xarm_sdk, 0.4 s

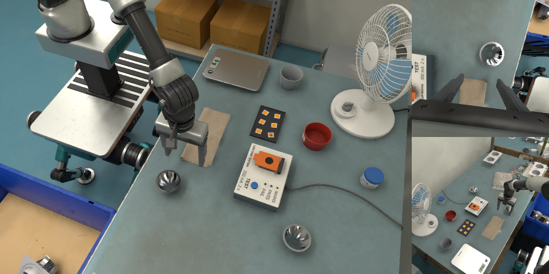R 277 519 75, 0 -1 -100, 1 -100 1, 94. Camera 702 757 890, -52 -21 -83, -37 93 -1
arm.set_servo_cartesian([277.1, 519.0, 75.5, 179.6, 0.1, 0.8])
arm.set_gripper_position(625)

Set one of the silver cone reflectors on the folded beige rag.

arm.set_servo_cartesian([325.8, 503.4, 83.3, 179.8, 0.2, 0.2])
arm.set_gripper_position(691)
